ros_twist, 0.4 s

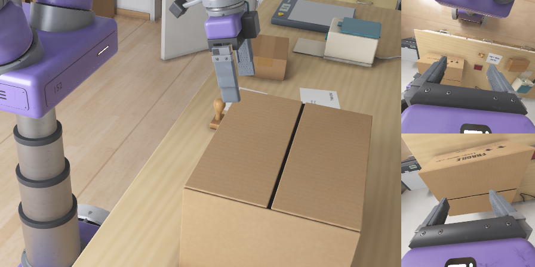R 555 -194 1188, 26 0 -97, 0 100 0, 94. L 297 9 1392, 0 0 -100, 0 100 0, 94. Camera 717 -974 1595, -23 81 -55, 95 31 6

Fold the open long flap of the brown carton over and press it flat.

finished: true
